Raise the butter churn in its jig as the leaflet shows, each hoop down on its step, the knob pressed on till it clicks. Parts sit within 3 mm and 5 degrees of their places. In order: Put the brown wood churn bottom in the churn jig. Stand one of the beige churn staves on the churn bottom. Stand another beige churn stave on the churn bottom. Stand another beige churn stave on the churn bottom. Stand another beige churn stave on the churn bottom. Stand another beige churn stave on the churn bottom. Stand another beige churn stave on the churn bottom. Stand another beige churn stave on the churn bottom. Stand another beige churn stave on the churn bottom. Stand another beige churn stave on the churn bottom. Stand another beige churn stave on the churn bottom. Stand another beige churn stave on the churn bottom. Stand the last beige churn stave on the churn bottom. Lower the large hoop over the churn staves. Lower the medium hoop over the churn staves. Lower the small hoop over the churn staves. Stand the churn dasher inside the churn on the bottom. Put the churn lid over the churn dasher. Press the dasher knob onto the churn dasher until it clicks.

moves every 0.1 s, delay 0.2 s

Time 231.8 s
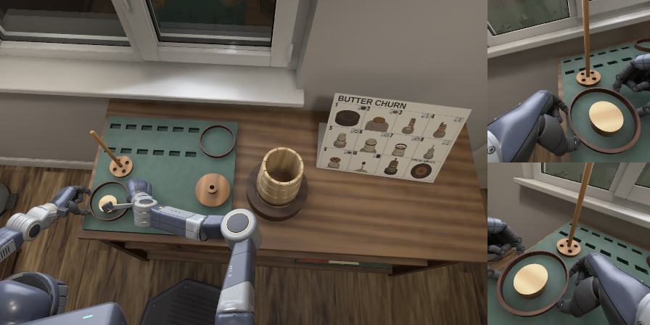C567 R397794337459591495489500599030t513516625i514578625m506544574r490540566l479539560e494724293 L362794332541591505512499401030t513484624i514421625m507456575r490460566l478461560e315705246

R502465495t506502500e508481505 L512466499
R515462496500501501500e520481503 L525463500500502499500t503492499i502509499m500500497r500500497e499488500
R529464497500502501500e530481501 L540464502500504499500t504495499m500500497r500500497l500500498e499492510
R539466498500503501500t506504499e538481497 L549466505500505499500t504497500i502505500m500500497l500500498e498502517
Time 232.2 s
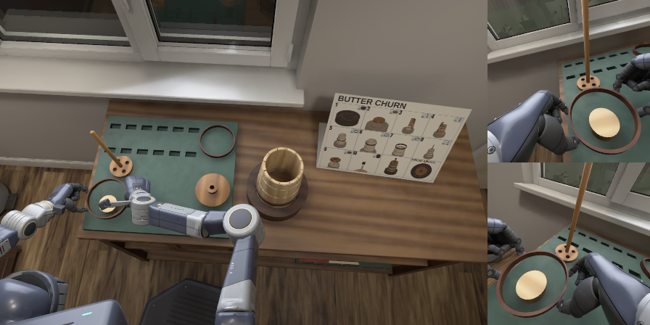C567 R398786337459591496489500599030t514515625i515578626m506544574r490540566l479539560e497718294 L363786333541591505513500401027t512481624i514423626m507456572r490460564l479461558e315701243

R543468498499503501500t507504499e542481493 L553468506500505499500t504498500i502504500m500500497r500499498e499510522
R544469498499503501500e541481490 L554469505501505499500t504499500m500500499l500499499e500512527
R544470497500503501500t507504500e539480487 L554470504501505499500t503500500i501502499m500500501r500499500l500500501e502511535
R543469496500504501500e538480484 L553469503500505499500i501501500m500500502r500500501e504507541
